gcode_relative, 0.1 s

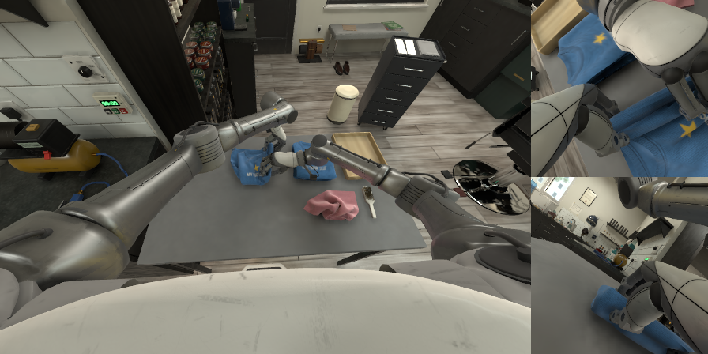R 553 -31 40, 0 61 -80, 4 79 61, 10, tips 16 36 134, 26 62 136, 8 64 136, -12 67 133. L 684 -47 41, 1 53 -85, 3 85 53, 10, tips 16 -36 134, 26 -62 136, 8 -63 136, -11 -67 133. Base. Camera 127 -6 680, 54 -3 -84, -5 -100 0

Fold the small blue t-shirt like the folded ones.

T1 G91 G1 X0.1 Y-1.1 Z0.5 A-1.2 B-0.1 C0.0 S44.6
T1 M100 (thumb) -0.6 -1.8 -0.5
T1 M100 (index) -0.6 3.6 -0.9
T1 M100 (middle) -1.0 3.1 -0.7
T1 M100 (ring) 0.0 1.3 -0.2
T2 G91 G1 X0.1 Y-1.3 Z0.0 A-1.0 B0.0 C0.0 S45.9
T2 M100 (thumb) -0.2 1.2 0.1
T2 M100 (index) -0.9 -2.5 -0.2
T2 M100 (middle) -1.2 -1.5 -0.5
